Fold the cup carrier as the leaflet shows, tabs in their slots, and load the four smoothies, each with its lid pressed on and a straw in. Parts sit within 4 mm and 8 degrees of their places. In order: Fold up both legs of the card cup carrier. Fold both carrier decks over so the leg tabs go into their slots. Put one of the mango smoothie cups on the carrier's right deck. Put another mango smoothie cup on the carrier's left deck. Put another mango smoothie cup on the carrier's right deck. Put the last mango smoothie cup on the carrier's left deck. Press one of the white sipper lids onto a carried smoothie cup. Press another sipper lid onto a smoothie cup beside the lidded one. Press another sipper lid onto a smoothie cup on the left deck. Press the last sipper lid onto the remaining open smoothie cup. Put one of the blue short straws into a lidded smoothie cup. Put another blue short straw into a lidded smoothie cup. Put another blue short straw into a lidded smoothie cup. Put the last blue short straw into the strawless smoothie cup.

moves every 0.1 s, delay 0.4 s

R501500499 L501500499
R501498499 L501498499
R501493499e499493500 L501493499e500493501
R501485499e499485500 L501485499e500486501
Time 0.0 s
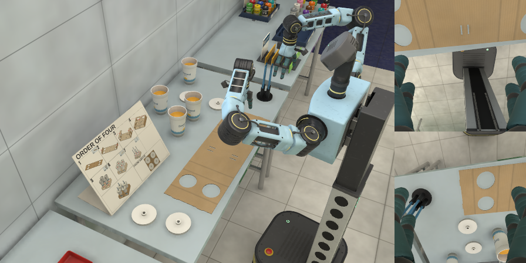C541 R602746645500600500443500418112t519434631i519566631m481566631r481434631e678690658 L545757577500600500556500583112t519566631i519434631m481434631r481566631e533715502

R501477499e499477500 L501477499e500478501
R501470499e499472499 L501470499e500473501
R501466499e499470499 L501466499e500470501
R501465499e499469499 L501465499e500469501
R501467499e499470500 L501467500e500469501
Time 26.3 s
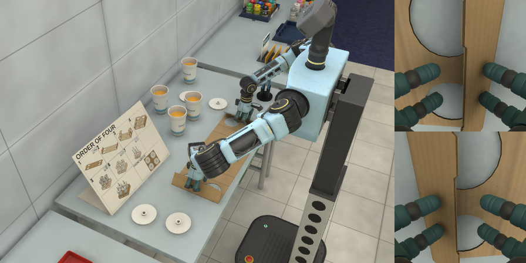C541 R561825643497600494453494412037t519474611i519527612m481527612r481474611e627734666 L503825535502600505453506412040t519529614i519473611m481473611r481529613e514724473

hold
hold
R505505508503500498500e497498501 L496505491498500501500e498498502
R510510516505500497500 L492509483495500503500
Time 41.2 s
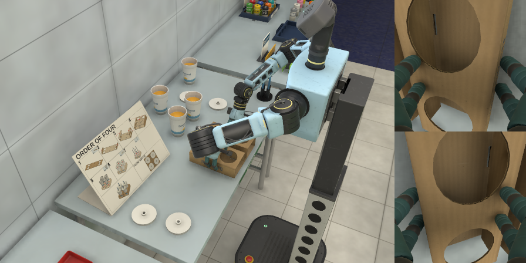C541 R545815607483593467456463418088t519448631i519552631m481552631r481448631e613733664 L524816569522589539458545421088t519552631i519448631m481448631r481552631e507718488

R500500498503500499500 L501500500499500501500i500501500
R500500497504500498500 L502501501497500502500e500503504
R499501497504500498500 L502501502496500502500i500501501e501506504
R499502497503500498500 L502502502
R500503498502500499500 L501503501r500499500
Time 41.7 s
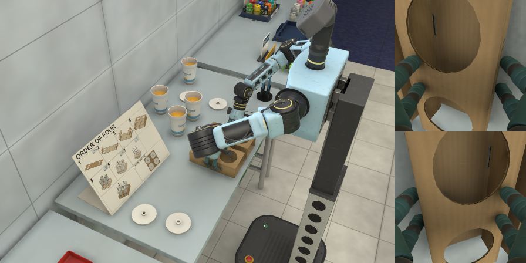C541 R545815607483593468456464418089t519448631i519552631m481552631r481448631e613733664 L524816569521589539458545421088t519552631i519448630m481448631r481552631e507719488

R501505499 L501505500499500501500
R501506499i500499500 L501506500
R501506500 L501506500
Ri500498500m500499501
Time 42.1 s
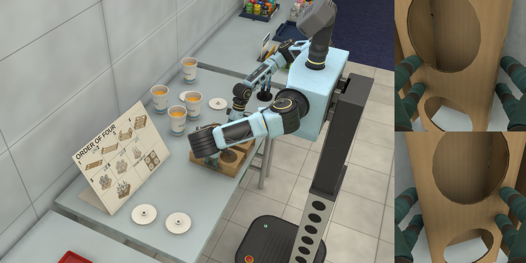C541 R544815607485595471455468417088t519447631i519552631m481552631r481448631e611734663 L524816570520591536457541420088t519552631i519448631m481448631r481552631e507720489

Rr500501500 L501503500i500502501m500503501r500499501
R500499499i500497500 L501499500i500503501
R501495500 L501495500500500500500m500504501
R501494501499500501500i500496500m500497501 L500494498502500498500
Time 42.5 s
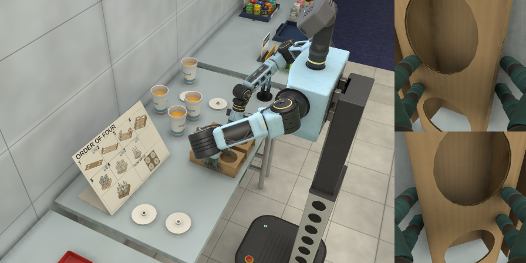C541 R544816607485595471455468417090t519448631i519553631m481553631r481448631e610734662 L525818570519591536457541420089t519552631i519447631m481447631r481552631e508721490

R502495503496500503500 L499495497505500497500i500503501m500504501
Ri500500501m500499500r500500499 Li500501500m500501500
R503498501497500502500r500499500 Li500499500m500499500
Rm500501499r500499500 Lr500500499
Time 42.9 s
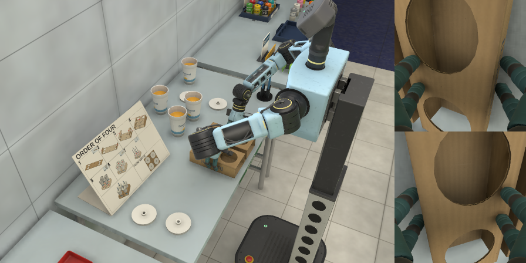C541 R544816607485595471455468417088t519448631i519552631m481553631r481448631e610734662 L524817570520591536457541420089t519552631i519447631m481448631r481553632e508721489

Ri500501500
hold
Lm500499500
R501499500t500494500i500507500m500506500r500494500 L501499499t500506500i500494499m500493499r500506500
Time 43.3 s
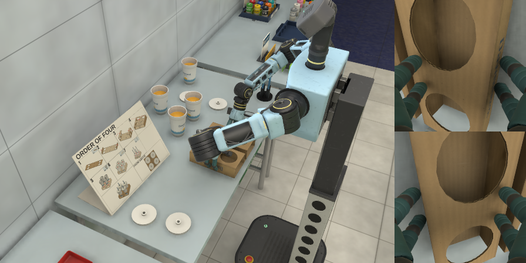C541 R545815607482593468456463418087t519448631i519551631m481551632r481448631e613733664 L524816569522589540458546422087t519552631i519449632m481450631r481552632e508721487

R501494500t500492500i500508500m500508500r500492500 L501494499t500508500i500492499m500491499r500508500
R501489500 L501489499m500492500
R501481500r500497500 L501481499
R501475499 L501475500i500498500r500502500
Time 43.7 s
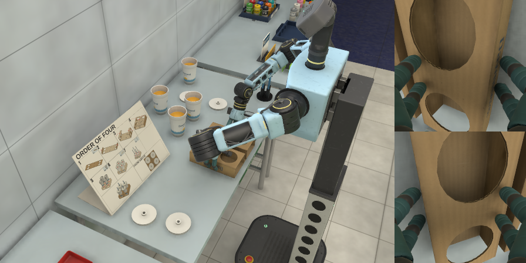C541 R545815607482593468456463418088t519448631i519552631m481552631r481447631e613733664 L524816569522589540458546422088t519552631i519448632m481449632r481552631e508721487

R501469499 L501468500
R502464500 L501464500
R504456505502500498500 L501460498496502503500
R509450512505499497500 L501459495492505506500
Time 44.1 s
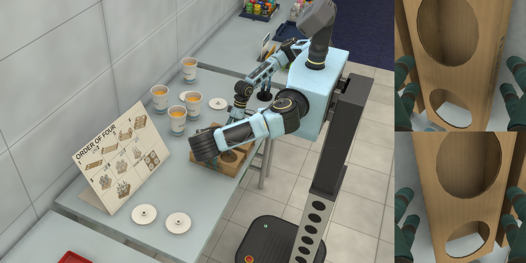C541 R545812608482593468456463418104t519440631i519560631m481560631r481440631e614732664 L524813569522589540458546422103t519560631i519441631m481440631r481559631e508719485

R519455526508499495500e515472513 L501463488487509509500e494474504
R528463539510500495500e526470514 L499469481484511511500e495474505
R535472549510500494500 L498478471482512512500e496475503
R539477554510500494500 L497485463482512513500
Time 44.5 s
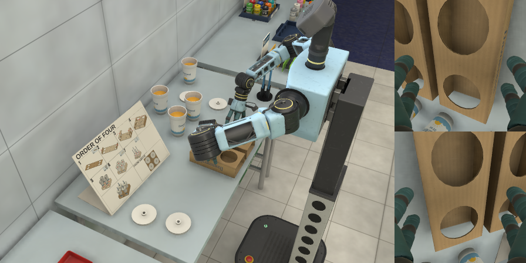C541 R545800608483593469456464418104t519440631i519560631m481560631r481440631e615728667 L524801569521590539457544421104t519560631i519440631m481440631r481560631e508714482

R540480556510500494500 L496491459482511512500
R540481557510500494500 L496494459483510512500
R540481557511500493500 L496496465485509509500
R540481557511500493500 L497497473489507507500
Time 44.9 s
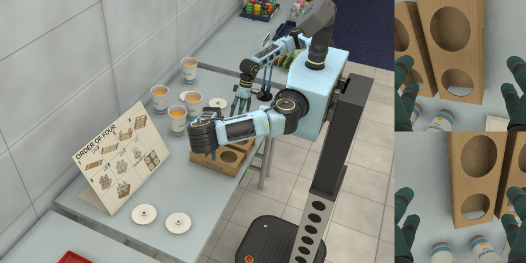C541 R553788620487597478454475415104t519440631i519560631m481560631r481440631e622720671 L523792563513597522444526421104t519560631i519440631m481440631r481560631e507707482

R538482554510500494500 L498498483
R535484550509500494500 L499499491496502503500
R529486541508500495500
R523490531506500496500
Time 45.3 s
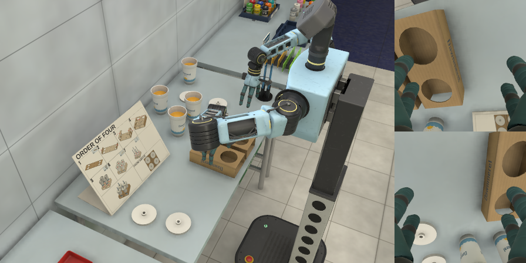C541 R565782638493599488453486413104t519440631i519560631m481560631r481440631e637712672 L522790550503600505434506425104t519560631i519440631m481440631r481560631e507702480

R514493519
hold
R503498503
hold
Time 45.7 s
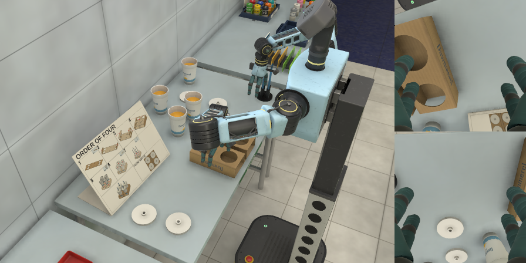C541 R576777653498600497453497412104t519440631i519560631m481560631r481440631e649707670 L521790548500600501432500427104t519560631i519440631m481440631r481560631e507701480

hold
hold
B501498503
B503493512
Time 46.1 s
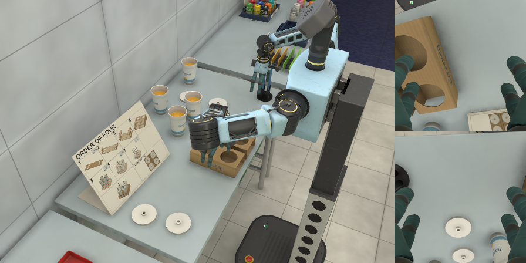C541 R578776657500600499453499412104t519440631i519560631m481560631r481440631e652705669 L521790547500600500432500427104t519560631i519440631m481440631r481560631e507701480

R501500500 B505485525
B508477539
B512470551
R502501502500500500500 B515465561
B517460569
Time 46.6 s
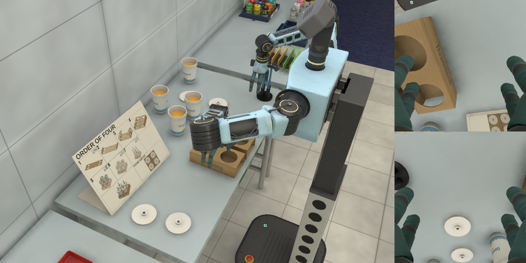C541 R576776657500600500455500411104t519440631i519560631m481560631r481440631e651705671 L521790547500600500433500425104t519560631i519440631m481440631r481560631e508701480

B518457575
B519455578
B519455578
B518457576
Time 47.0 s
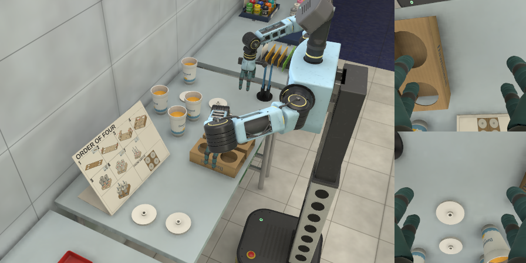C541 R560776664500600500469500405104t519440631i519560631m481560631r481440631e634705687 L523790546500600500446500416104t519560631i519440631m481440631r481560631e519701478

B517460571
B516463564
B513468555
B510475543
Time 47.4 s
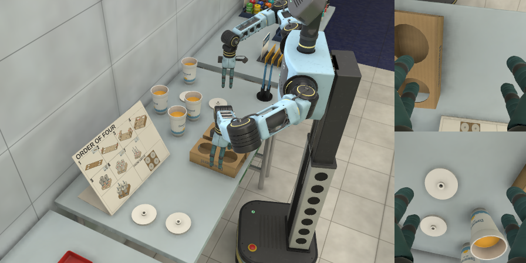C541 R536776669500600500491500400104t519440631i519560631m481560631r481440631e603705708 L526790546500600500466500406104t519560631i519440631m481440631r481560631e538701478

B507483530
B504490517
hold
hold
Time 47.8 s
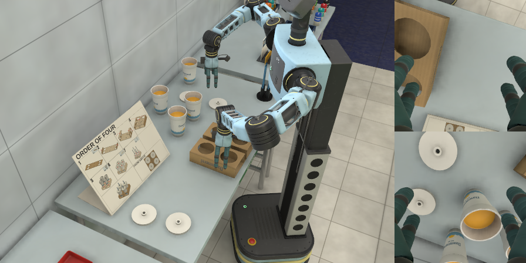C541 R516777669500600500509500400104t519440631i519560631m481560631r481440631e574705719 L528790546500600500483500401104t519560631i519440631m481440631r481560631e553701481

hold
hold
R500500501
hold
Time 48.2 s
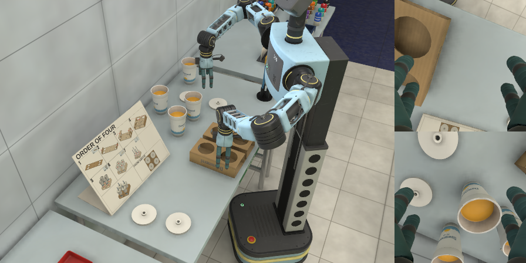C541 R511776668500600500513500401104t519440631i519560631m481560631r481440631e564705722 L529790546500600500488500401104t519560631i519440631m481440631r481560631e558701483

hold
hold
hold
R498499511 L503493491
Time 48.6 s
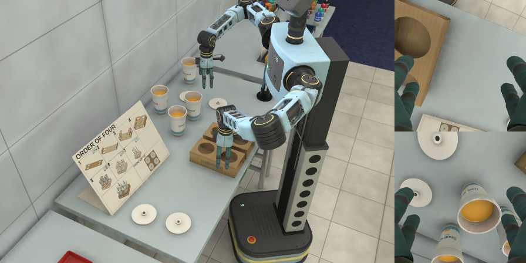C541 R512776668500600500513500401104t519440631i519560631m481560631r481440631e564705721 L529790546500600500487500401104t519560631i519440631m481440631r481560631e557701483

R494499524 L505486482
R489498541 L508476469
R485497554 L510468460
R482496563 L512463453
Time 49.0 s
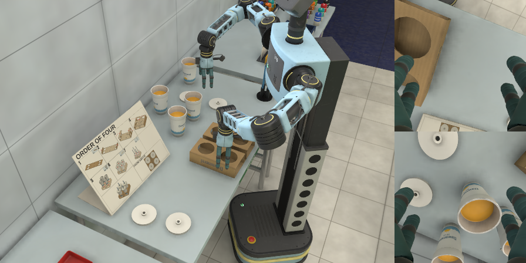C541 R512776668500600500513500401104t519440631i519560631m481560631r481440631e564705721 L529790546500600500487500401104t519560631i519440631m481440631r481560631e557701483

R481496568 L513460449
R480496571 L514458447
R480497572 L514458446
R479497573 L514458446
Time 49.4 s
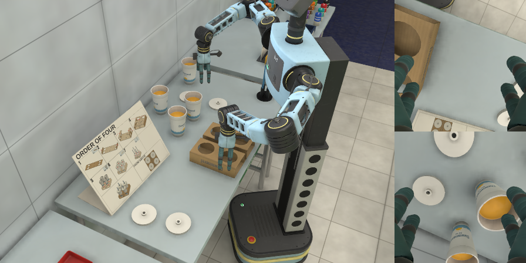C541 R508776681500600499513499401104t519440631i519560631m481560631r481440631e569703723 L531783537499600501487500401104t519560631i519440631m481440631r481560631e567699477

R479497572 L514458445
R479497572 L514457445
R480497571 L514458446
R481501568 L513460448e531517506
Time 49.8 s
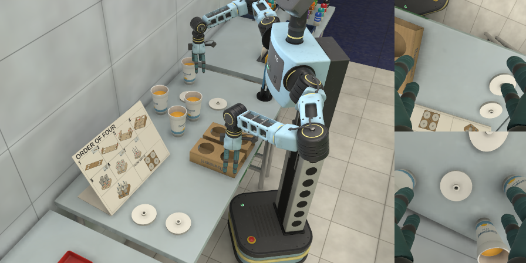C541 R502775703501600499513499401104t519440631i519560631m481560631r481440631e573701723 L535770520499600501487501401104t519560631i519440631m481440631r481560631e589700470

R483505561 L512463453e522514505
R487513544 L510470461
R492518527 L508477470
R497516513 L506486481
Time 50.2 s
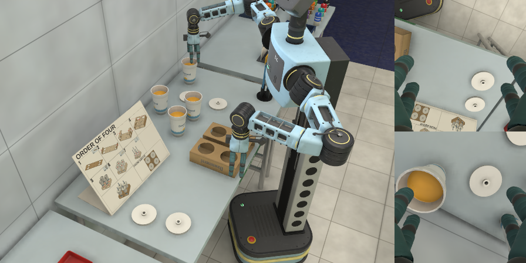C541 R495774725501600499513499401104t519440631i519560631m481560631r481440631e570702723 L538756504499600501487501401104t519560631i519440631m481440631r481560631e607705470

hold
hold
hold
L501499499
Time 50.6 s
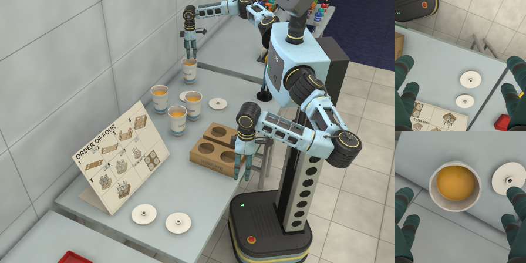C541 R491778739501600499513499401104t519440631i519560631m481560631r481440631e563705721 L541747492499600501487501401104t519560631i519440631m481440631r481560631e613709472

hold
hold
hold
R501499499
R500499499
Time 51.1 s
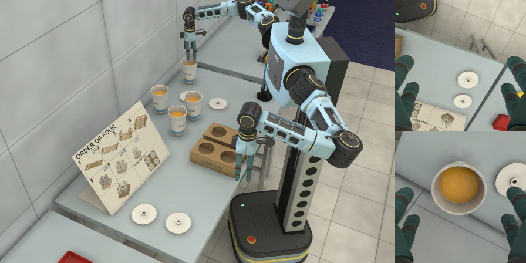C541 R491780740500600500513500401104t519440631i519560631m481560631r481440631e563706721 L542746490500600500487500401104t519560631i519440631m481440631r481560631e614709472

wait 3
R500510500t500506500i500494500m500494500r500505500
R499522501t500510500i500490500
R499536501t500504500i500495500r500505500
R499544500t500504500i500496500m500495500r500505500
R501542500t500503500i500497500m500495500r500505500
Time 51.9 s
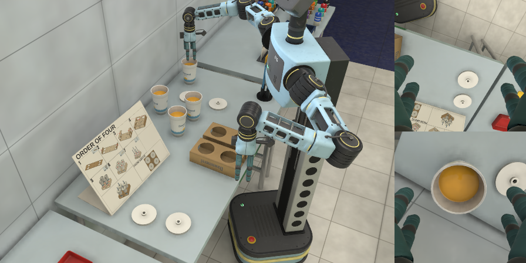C541 R490780740500600500513500401104t519440631i519560631m481560631r481440631e562706721 L541746490500600500487500401104t519560631i519440631m481440631r481560631e614709472

R501535500t500501500i500499500m500498500r500501500
R502522500t500501500i500498500m500498500r500501500
R502511500501500501500m500498500r500502500
Rt500501500
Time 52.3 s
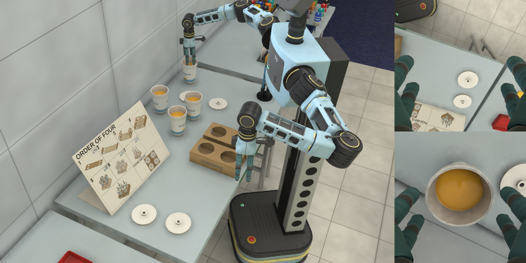C541 R490791740501600499513499401089t519447631i519553631m481553631r481446631e559709720 L541746490500600500487500401104t519560631i519440631m481440631r481560631e614709472

hold
Ri500498500m500498500r500502500
Ri500499500m500500501r500501500
Rt500504500i500496500m500494500r500505500
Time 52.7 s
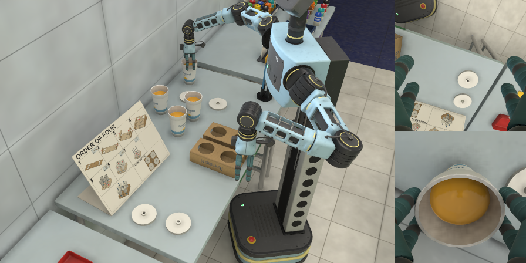C541 R490798740500600500513500401086t519449631i519551631m481551631r481449631e557712718 L541746490500600500487500401104t519560631i519440631m481440631r481560631e614709472

Ri500496500r500505500
Rt500504500i500495500m500496500r500505500
Rt500504499i500496498m500495495r500505496
Rt500504497i500495496m500500501r500501500
Rt500499500i500495492m500500501r500499501
Rt500502501i500495501m500493501r500507501
